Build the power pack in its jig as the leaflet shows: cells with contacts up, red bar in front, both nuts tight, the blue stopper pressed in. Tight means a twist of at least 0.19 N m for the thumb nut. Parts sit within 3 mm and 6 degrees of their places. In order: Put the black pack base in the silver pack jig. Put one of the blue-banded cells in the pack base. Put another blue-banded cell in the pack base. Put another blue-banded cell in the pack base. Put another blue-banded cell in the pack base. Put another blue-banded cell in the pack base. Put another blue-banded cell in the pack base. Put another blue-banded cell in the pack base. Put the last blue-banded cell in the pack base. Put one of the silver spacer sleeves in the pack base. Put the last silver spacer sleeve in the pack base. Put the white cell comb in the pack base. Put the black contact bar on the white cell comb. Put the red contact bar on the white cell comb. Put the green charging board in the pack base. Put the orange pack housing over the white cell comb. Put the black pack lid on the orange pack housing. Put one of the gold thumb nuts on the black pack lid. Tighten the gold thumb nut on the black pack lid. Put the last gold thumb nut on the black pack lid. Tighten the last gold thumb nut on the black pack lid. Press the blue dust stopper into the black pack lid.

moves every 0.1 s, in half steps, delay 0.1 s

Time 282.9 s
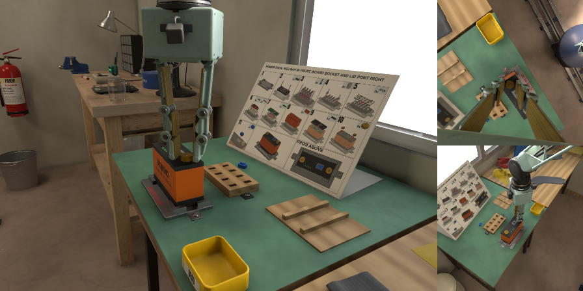C520 R481544380503600500401503516034e398378364

R500500500500418500500
R500500500500418500500
R500500500500418500500
R500502500500418500500
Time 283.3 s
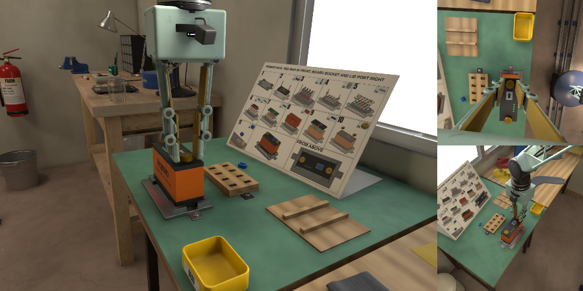C520 R481543379502600502410503456034e398379364

R500500500500418500500
R500500500500418500500
R500498500500424500500
R500500500500432500500
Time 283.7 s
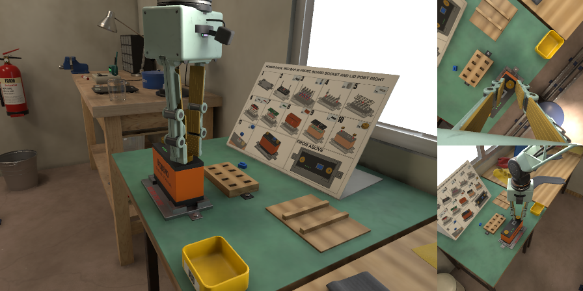C520 R482543378501600503453503412034e398379364

R499500498500446500500
R499500498500462500500
R500500500500480500500
R500500500500492500500
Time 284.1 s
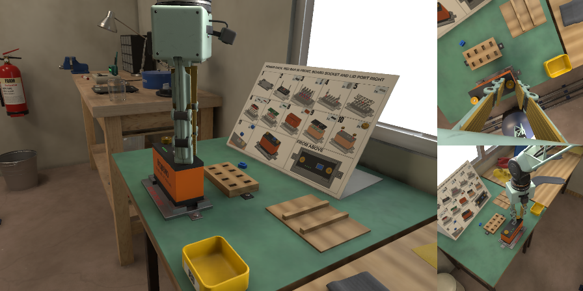C520 R482544378499600503492503400034e398379364

hold
hold
R500500500500502500483
hold
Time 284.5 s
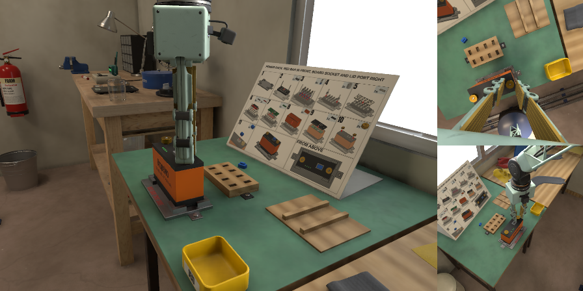C520 R483544378499600503496503400034e398379364

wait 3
R500500500500500500492
hold
hold
R500500500500512500500
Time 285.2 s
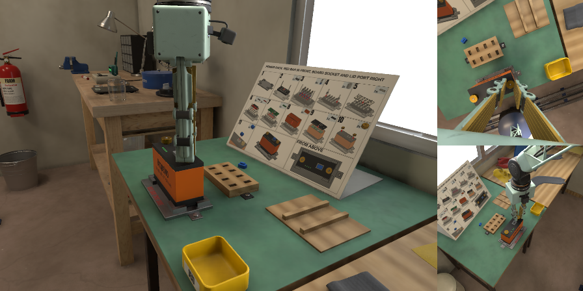C520 R483544378499600503495503400023e398379364

R500500500500528500500
R500500500500544500500
R500500500500558500500
R500500500500570500500
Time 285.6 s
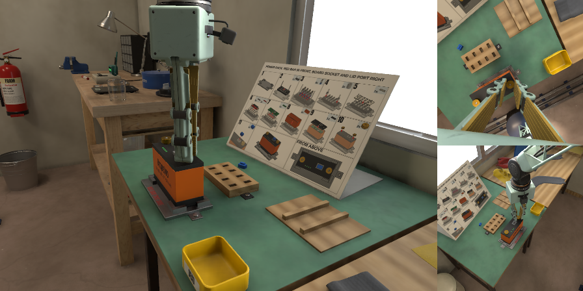C520 R482544378500600503477503403023e398379364

R500500500500578500500
R500500500500580500500
R500500500500582500500
R500500500500582500500
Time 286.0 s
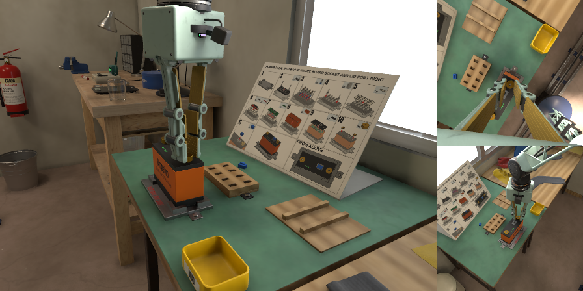C520 R481544378501600503429503430023e398379364

R500500500500582500500
R499500498500582500500
R500500500500584500500
R500500500500584500500
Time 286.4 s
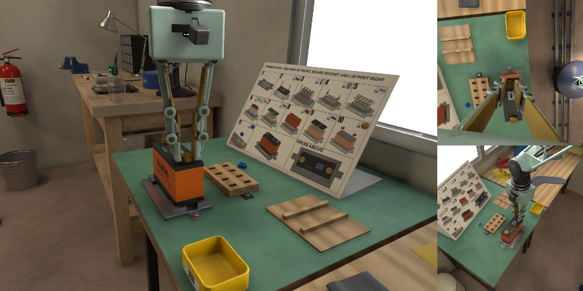C520 R481544379503600501401503484023e398379364

R500500500500582500500
R500500500500582500500
R500500500500582500500
R498500501500582500500
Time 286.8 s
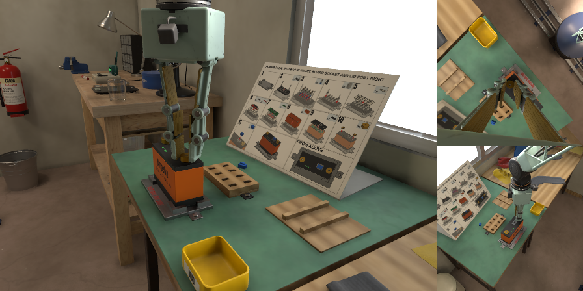C520 R481544380503600500410503544023e398379364

R498500501500582500500
R498500501500582500500
R498500501498582501500
R499500503498584501500
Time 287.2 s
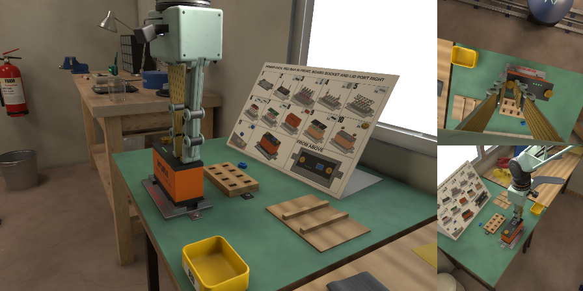C520 R481544381502600498452503588023e398378364

R499500503500582500500
R498500501500582500500
R498500501500582500500
R499500503501582502500
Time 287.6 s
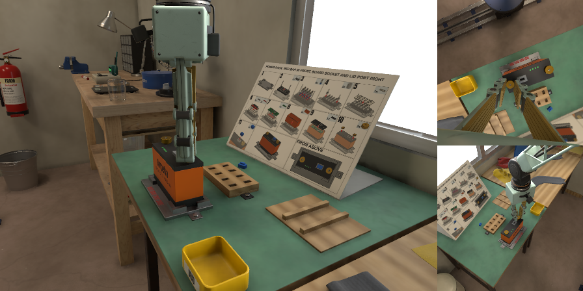C520 R482544381501600497512503599023e398378364

R499500503500582500500
R499500503500584500500
R498498501500584500500
R498500501503582501500
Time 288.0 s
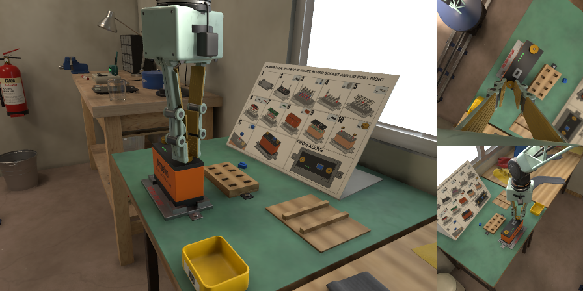C520 R483544381499600497567503574023e398378364

R498500501503582501500
R498500501502582499500
R499498503500582500500
R499498503500582500500
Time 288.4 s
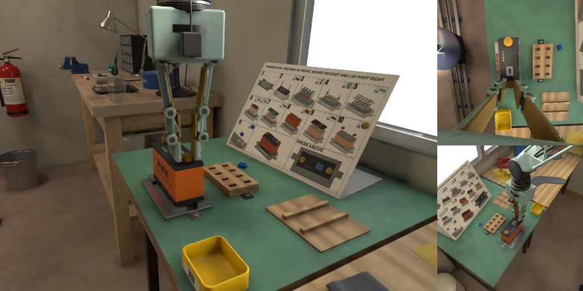C520 R484544380497600499598503521023e398378364

R501500502500582500500
R500500500502584499500
R500500500502582499500
R500498500500582500500
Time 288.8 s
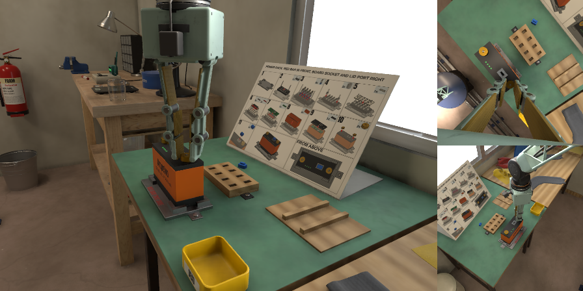C520 R484544379497600500592503461023e398378364

R501498502500576500500
R501498502500570500500
R500498500500556500500
R500498500500542500500
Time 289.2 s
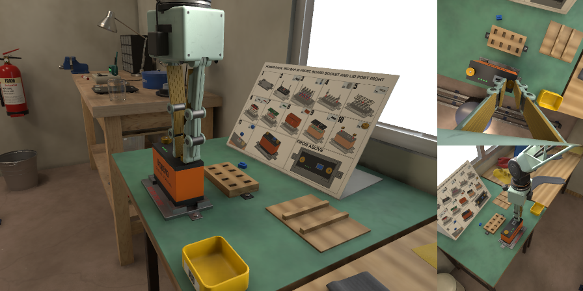C520 R484544379498600502556503417023e398379364

R500498500500524500500
R500498500500510500500
hold
hold
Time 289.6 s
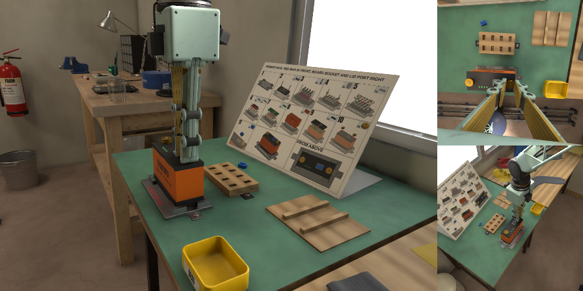C520 R483544378498600502538503408023e398379364

hold
hold
R500496500
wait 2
R500496500500500500514
R500496500500500500511
